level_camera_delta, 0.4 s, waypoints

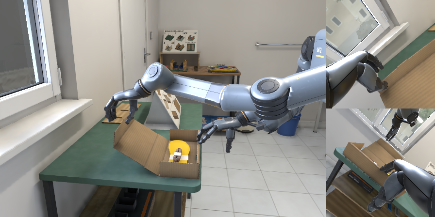R 201 439 937, -35 94 4, -94 -35 3, 96, tips 17 -13 122, 29 106 123, 6 112 123, -18 107 121. L -156 306 885, -24 97 4, 94 24 -22, 38, tips 17 -20 124, 26 -74 125, 6 -75 124, -15 -74 121. Base. Camera 489, 0 29 96, 100 1 0

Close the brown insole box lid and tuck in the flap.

R499517503501500495497t500500500i500500500m500492502r500499500 L493549503500500500487t500494500i500507500m500508500r501509500 B500500500
